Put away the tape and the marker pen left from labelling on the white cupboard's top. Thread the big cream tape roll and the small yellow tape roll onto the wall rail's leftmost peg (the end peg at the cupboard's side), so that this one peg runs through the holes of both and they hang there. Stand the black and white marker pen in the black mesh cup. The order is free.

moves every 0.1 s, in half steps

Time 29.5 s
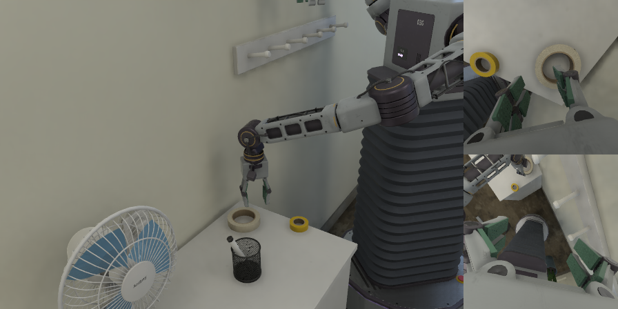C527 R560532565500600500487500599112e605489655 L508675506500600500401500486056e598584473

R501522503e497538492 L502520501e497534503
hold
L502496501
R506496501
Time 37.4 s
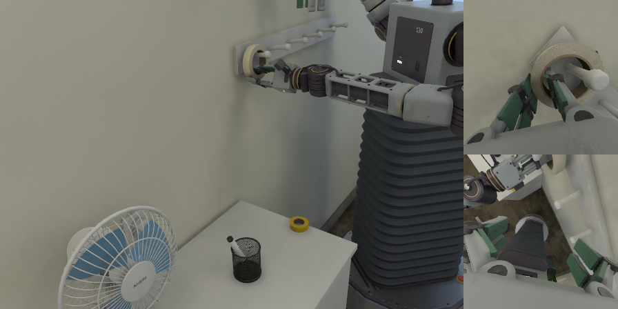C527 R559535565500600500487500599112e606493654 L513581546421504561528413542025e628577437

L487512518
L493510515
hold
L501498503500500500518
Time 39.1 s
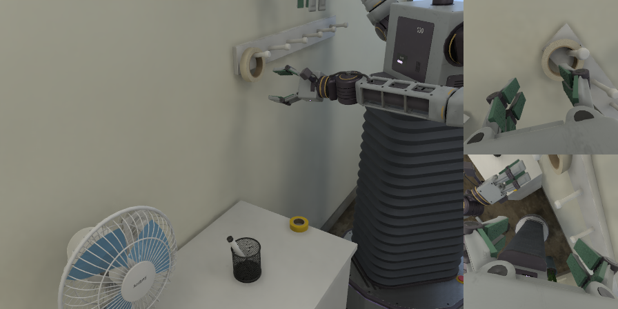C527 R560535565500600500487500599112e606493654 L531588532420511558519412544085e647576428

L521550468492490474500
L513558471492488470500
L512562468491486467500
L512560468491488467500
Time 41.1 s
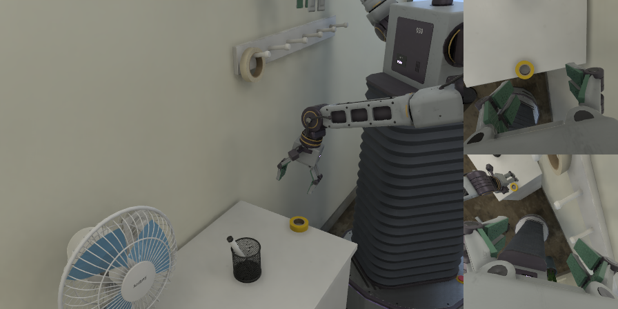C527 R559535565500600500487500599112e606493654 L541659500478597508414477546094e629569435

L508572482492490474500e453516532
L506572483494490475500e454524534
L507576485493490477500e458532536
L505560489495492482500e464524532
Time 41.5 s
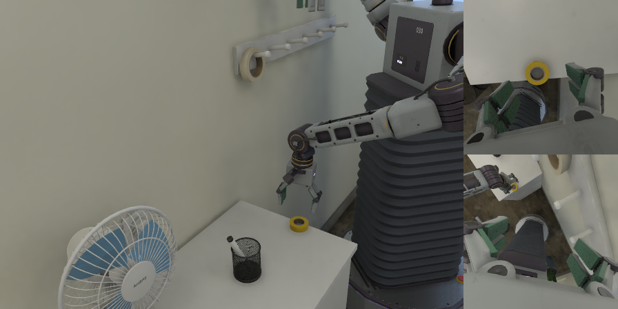C527 R559535565500600500487500599112e606493654 L542676496496600502409496540094e620574441

L507542494497494488500e473520525
L505520498496496494500e487514514
L504502502498500499500
hold
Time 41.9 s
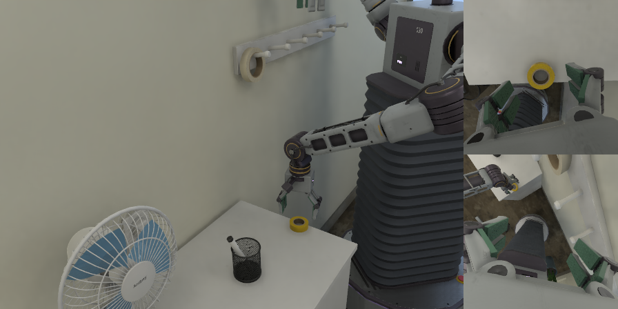C527 R559535565500600500487500599112e606493654 L543680495501600500408500539094e617577444

hold
hold
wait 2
L500496500
hold
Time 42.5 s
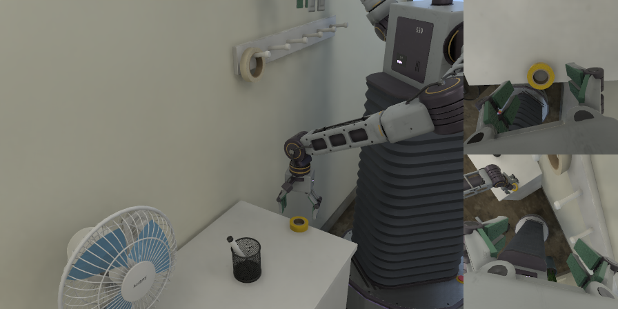C527 R559535565500600500487500599112e605493654 L542680495500600500408500539094e617577444

hold
L502512505
L503528508
L503538508
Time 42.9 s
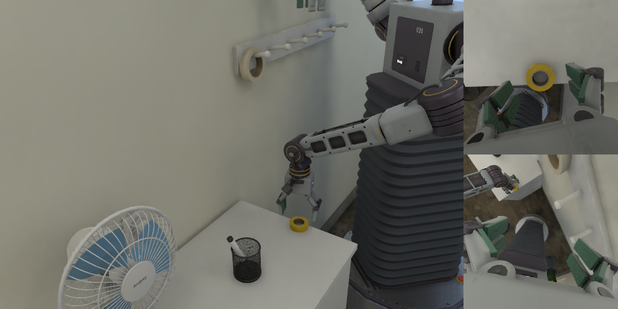C527 R560535565500600500487500599112e606493654 L542682496500600500408500539094e616578445

L504540506
L505534504
L505526502
hold
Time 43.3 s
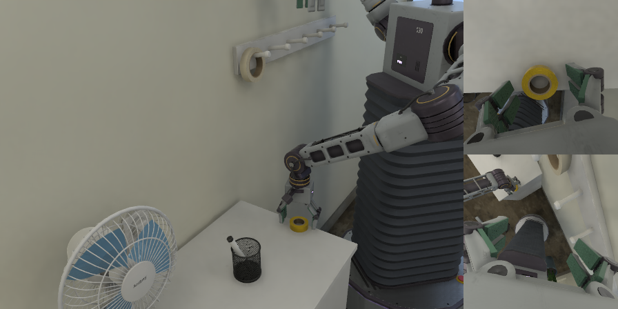C527 R559535565500600500487500599112e606493654 L543692496501600500408500538094e615583447

L504500502
hold
L501498503500500500460
L501498503500500500460
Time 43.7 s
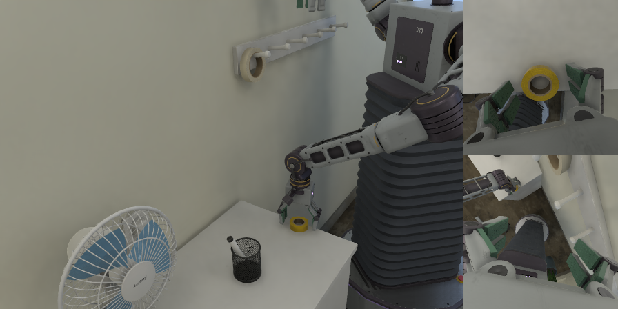C527 R560535565500600500487500599112e606493654 L543692496500600501408500539094e615583448

L501496503500500500460
L502496501500500500460
L502496501500500500460
L502496501500500500490
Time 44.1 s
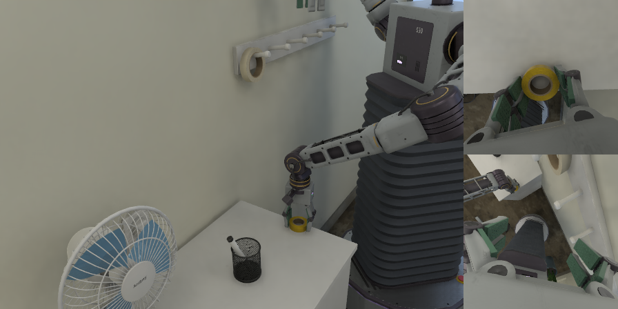C527 R559535565500600500487500599112e605493654 L543692496501600501408500539059e615583448

L502496501499500502490
L502496501499500502490
hold
L503496503
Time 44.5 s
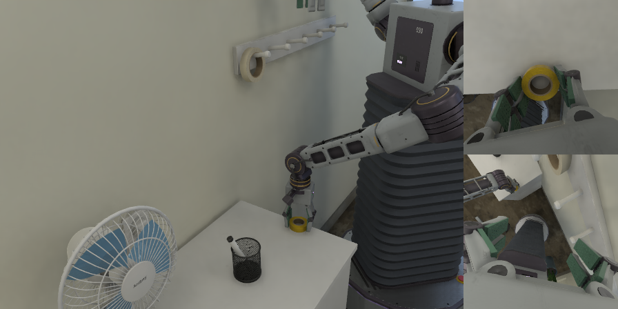C527 R559535565500600500487500599112e605493654 L543692496500600501408500539059e615583447

hold
hold
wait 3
L501476503
L500450504e498476495
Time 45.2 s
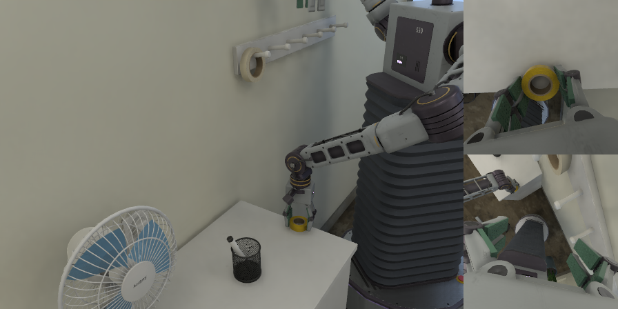C527 R559535565500600500487500599112e605493654 L543691497500600501408500539059e616582447

L499422508503500503500e507464484
L500404511505502509500e520462474
L498396514509502515500e535464465
L494394519514504522500e540466465
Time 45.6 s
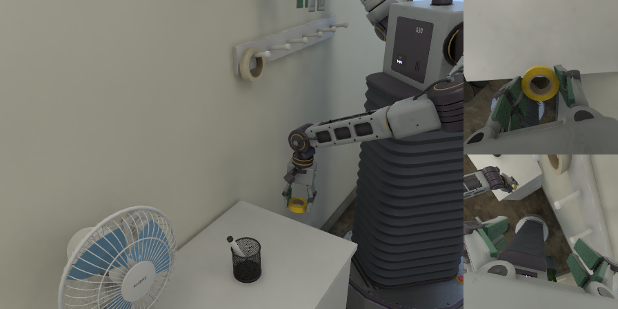C527 R559535565500600500487500599112e606493654 L542674498494600503408494539059e621573440

L495402522516506527500
L496404524517506530500
L496404529519504531500
L492402532519504531500
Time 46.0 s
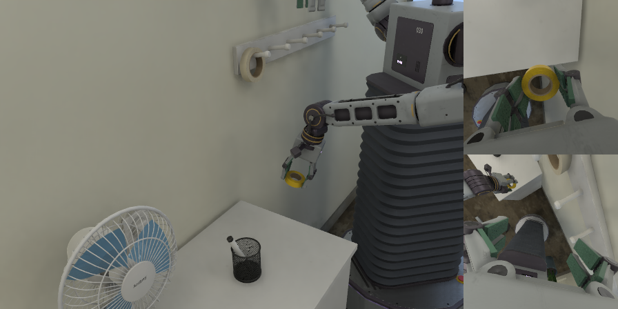C527 R559535565500600500487500599112e605493654 L541650504471594518415466540059e633568432

L489404534518506532500e539486480
L488406536518506532500e536486483
L490408533518506532500e535490485
L493410530519506531500e534494487
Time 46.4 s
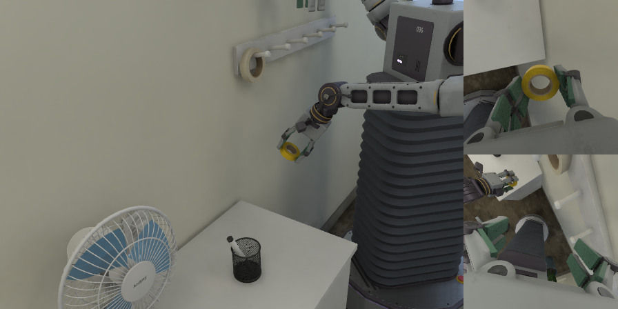C527 R559535565500600500487500599112e605493654 L538630511451581532428441537059e642565428

L493408530519506531500e532494488
L492404532518506532500e528494491
L492400533518506532500e520494494
L492398532518506532500e517492497
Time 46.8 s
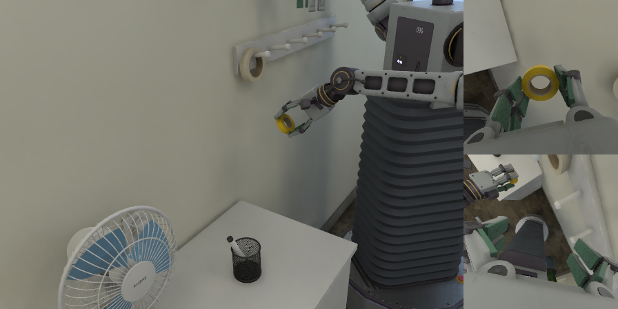C527 R559535565500600500487500599112e605493654 L536611516437564543443424531059e649564426

L491394531518504532500
L491392531521506531500
L489392530519506531500
L488394527518504532500
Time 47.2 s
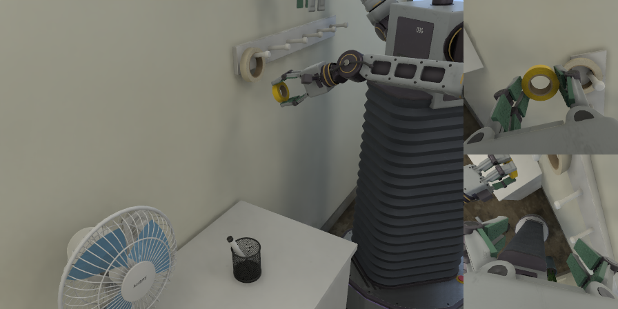C527 R559535565500600500487500599112e605493654 L533585523425538555467407519059e652563425

L489398526517504530500
L491404520515504526500
L493424516511504520500e486498502
L496450514509502515500e488498503
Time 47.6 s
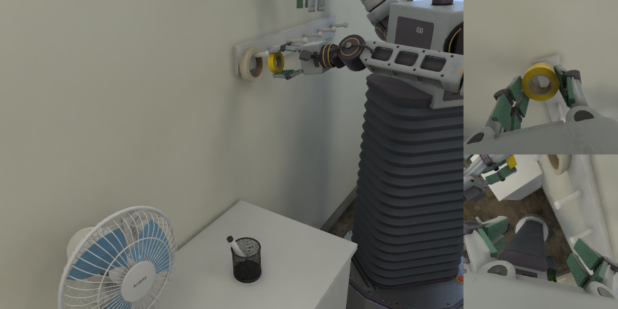C527 R559535565500600500487500599112e605493654 L531566528422517560486401509059e650563426

L499472508e490500502
hold
hold
hold
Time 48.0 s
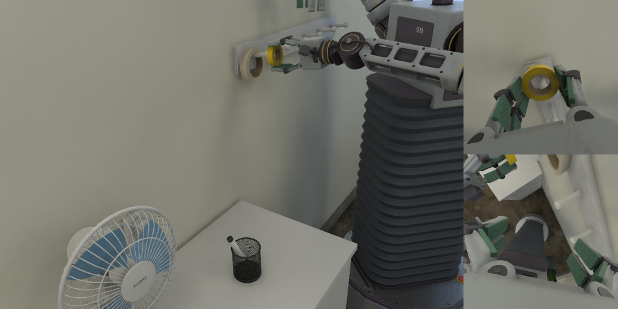C527 R559535565500600500487500599112e605493654 L530562528421513560490401507059e650563426

hold
hold
L503498503
L504498506
hold
L503498503
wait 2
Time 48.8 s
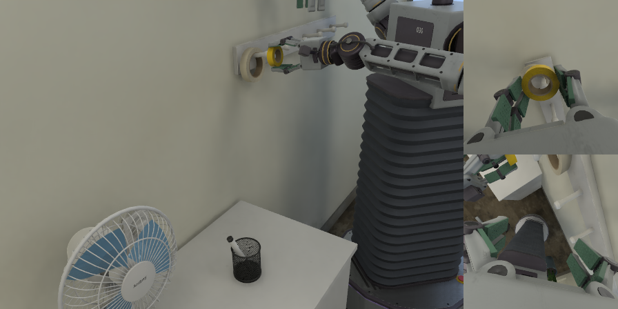C527 R559535565500600500487500599112e605493654 L530563529421513560490401507059e650563426

L507500523
L512502542500502500500
L512502551501502503500
L508504552
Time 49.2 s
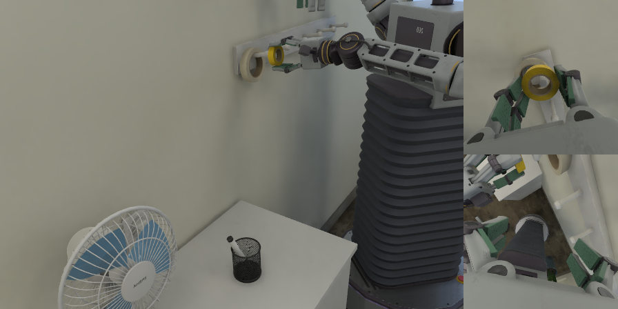C527 R559535565500600500487500599112e605493654 L532564536422512561490401507059e645566427

L495504541
L482502531
L476502524
L474502523
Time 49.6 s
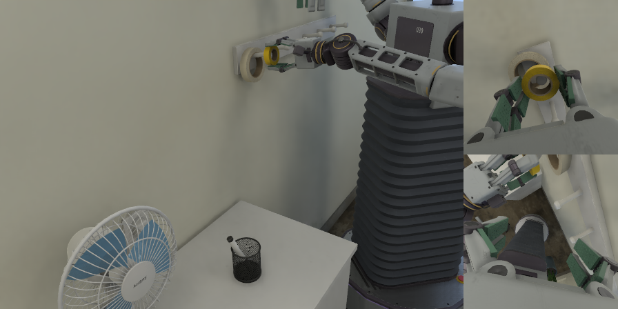C527 R559535565500600500487500599112e605493654 L528565543422512561490401507059e637569431

L476500524
L478498525
L481502522e471500516
L483506519e473498516
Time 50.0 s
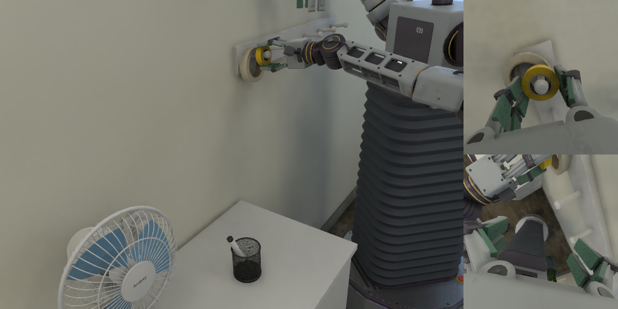C527 R559535565500600500487500599112e605493654 L522566547422512561490401507059e630570434

L487508514500500500500e478504514
L492510507e487512510
L496504505
L501500503
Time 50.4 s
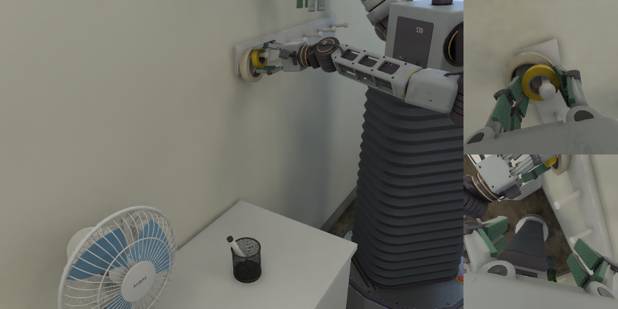C527 R559535565500600500487500599112e605493654 L520568549422512561490401507059e627572436

hold
hold
hold
hold
L503496503500500500521
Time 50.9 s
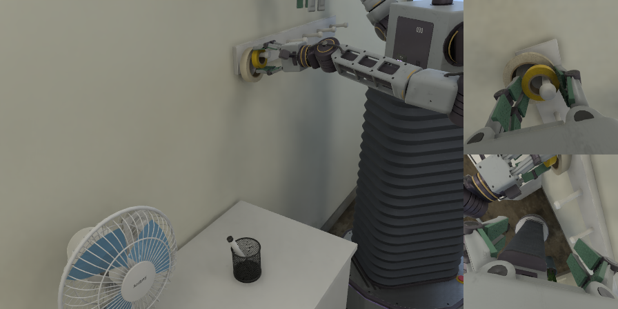C527 R559535565500600500487500599112e605493654 L520568549422512561490401507059e628572436

hold
hold
hold
hold
hold
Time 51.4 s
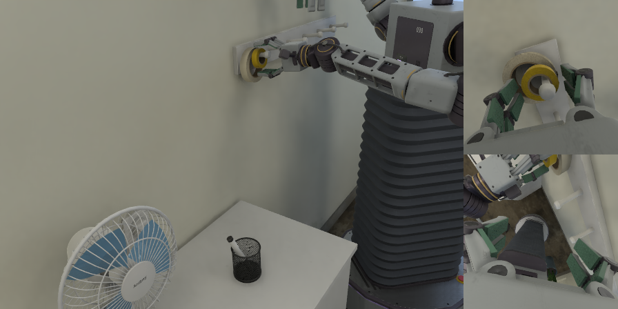C527 R559535565500600500487500599112e605493654 L520568549422512561490401507080e627572436

L509498495500500500515
L522498486
L540498474500500500530
L553500460
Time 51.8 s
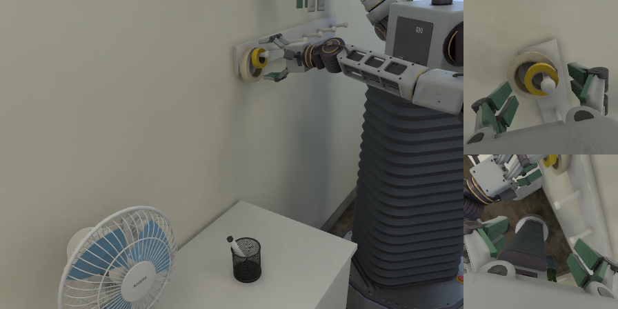C527 R559535565500600500487500599112e605493654 L524568546422512561490401507107e633572433

L563500452
L570498450
L572498451
L566498455
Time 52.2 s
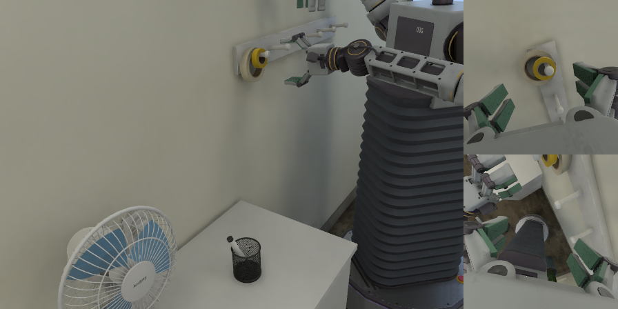C527 R560535565500600500487500599112e605493654 L539568534422512561490401507112e652569425

L553498465
L537498475
L524498486
L511498496
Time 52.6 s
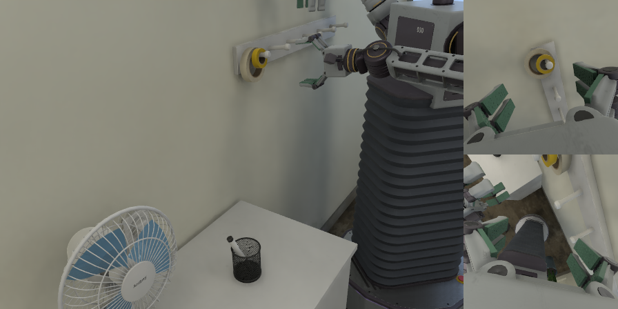C527 R560535565500600500487500599112e605493654 L548568528422512561490401507112e665566423

hold
hold
hold
hold
hold
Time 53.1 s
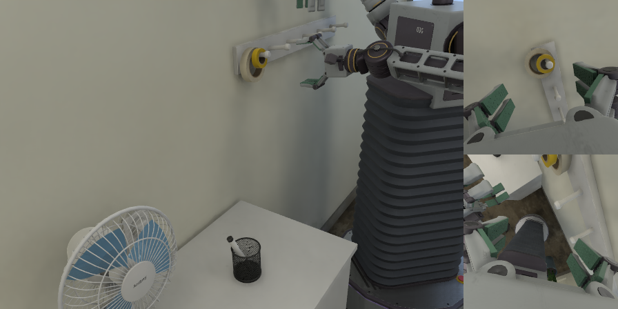C527 R559535565500600500487500599112e605493654 L548568528422512561490401507112e666565423

hold
hold
hold
hold
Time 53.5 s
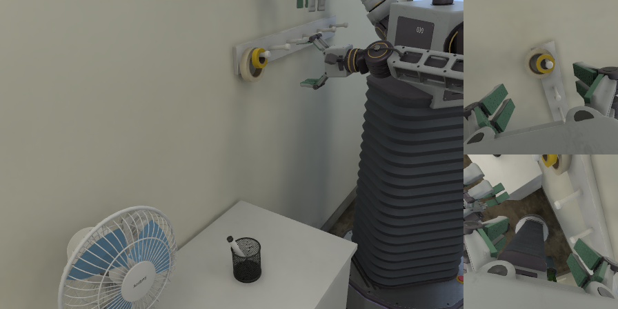C527 R559535565500600500487500599112e605493654 L548568528422512561490401507112e666565423

hold
hold
hold
hold
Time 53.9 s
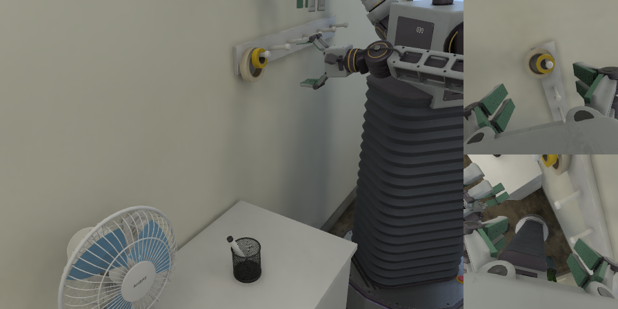C527 R559535565500600500487500599112e605493654 L548568528422512561490401507112e666565423

done
